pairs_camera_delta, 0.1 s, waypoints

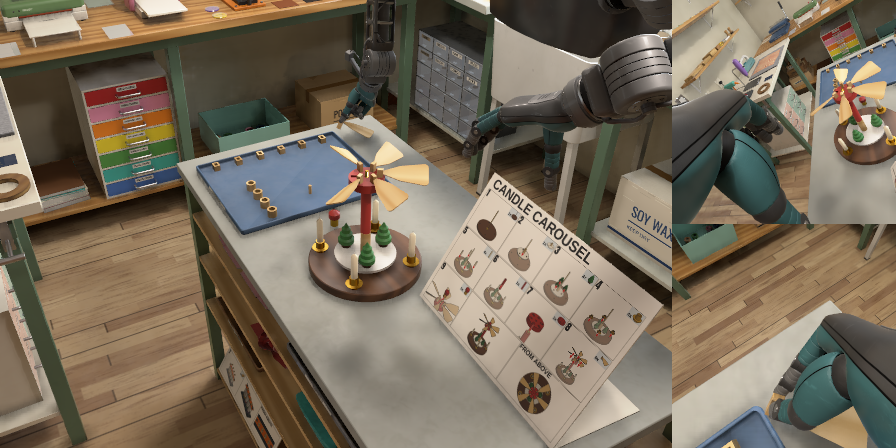R 23 -306 1974, -60 74 31, 34 -11 93, 0, tips 14 36 125, 16 55 126, 7 44 70, -10 41 62. L 253 -87 969, -13 74 66, 77 49 -40, 96, tips 15 12 123, 21 -106 124, 4 -106 125, -13 -107 122. Base. Camera 956, -1 -81 -58

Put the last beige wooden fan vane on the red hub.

R: position x=+1 y=+15 z=-130 rotation rx=+1.8 ry=+20.7 rz=+9.7 thumb thumb_x=+2 thumb_y=+7 thumb_z=-2 index index_x=+1 index_y=-8 index_z=-2 middle middle_x=+0 middle_y=+0 middle_z=-3 ring ring_x=+0 ring_y=+0 ring_z=-3 | L: position x=+0 y=+0 z=+0 | base forward=-1 left=+0 turn_left=+0.0
